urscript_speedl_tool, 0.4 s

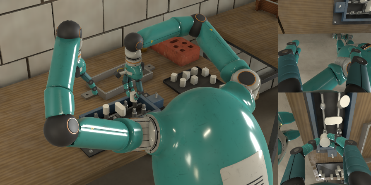R -2 1061 1488, 1 100 0, -57 1 82, 17, tips 0 -19 145, 12 15 147, -12 16 146. L -190 874 1202, 0 100 0, 84 0 54, 126, tips 0 75 145, 12 -74 147, -12 -74 147. Base. Camera 2059, 1 58 82, 100 -2 0

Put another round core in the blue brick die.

speedl(in_tool([0.175, -0.005, 0.036, -0.01, -0.01, -0.07]), a=5) # right
rq_move(251) # right
set_thumb([0.000, 0.000, 0.000]) # right
set_index([0.000, 0.000, 0.000]) # right
set_middle([0.000, 0.000, 0.000]) # right
speedl(in_tool([0.000, 0.000, 0.000, 0.00, 0.00, 0.00]), a=5) # left
rq_move(0) # left
set_thumb([0.000, 0.000, 0.000]) # left
set_index([0.000, 0.000, 0.000]) # left
set_middle([0.000, 0.000, 0.000]) # left
set_base([0.000, 0.000, 0.000])
